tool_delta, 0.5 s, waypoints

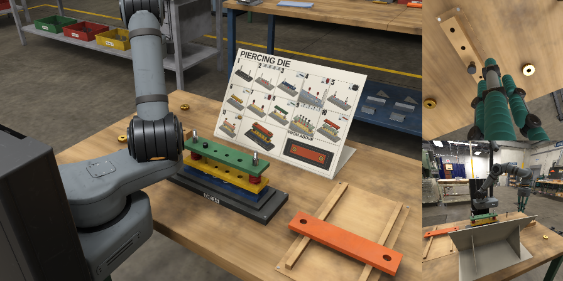R -192 528 1101, 0 100 0, -32 0 -95, 26. Base. Camera 686, -2 53 85, 100 3 0

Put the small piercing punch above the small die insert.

R391416532501500496500
